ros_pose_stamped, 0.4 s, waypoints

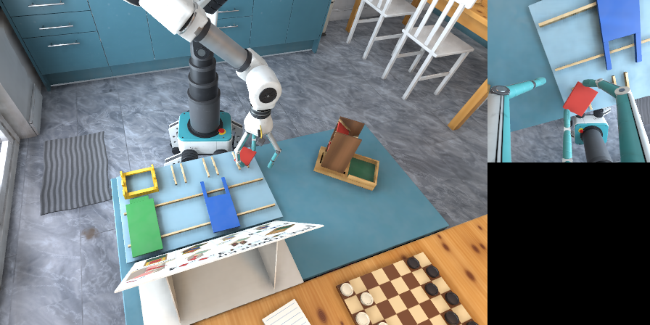R 177 -577 814, 0 0 -100, -85 53 0, 84, tips 0 -61 200, 39 17 201, -38 17 201. Base. Camera 47 -1192 1572, 10 61 -78, 99 -7 7
pose: {position: {x: 0.1773, y: -0.5771, z: 0.8137}, orientation: {x: -0.485, y: 0.875, z: 0.000, w: 0.002}}
gripper: {position: 0.0836}
thumb: {thumb_x: 0.0000, thumb_y: -0.0606, thumb_z: 0.1995}
index: {index_x: 0.0386, index_y: 0.0175, index_z: 0.2013}
middle: {middle_x: -0.0379, middle_y: 0.0171, middle_z: 0.2013}
base: {forward: 0.0000, left: 0.0000, turn_left: 0.000}

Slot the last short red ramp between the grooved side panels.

pose: {position: {x: 0.2967, y: -0.5834, z: 0.9248}, orientation: {x: -0.509, y: 0.858, z: -0.046, w: 0.056}}
gripper: {position: 0.0690}
index: {index_x: 0.0200, index_y: 0.0132, index_z: 0.1988}
middle: {middle_x: -0.0183, middle_y: 0.0142, middle_z: 0.1989}
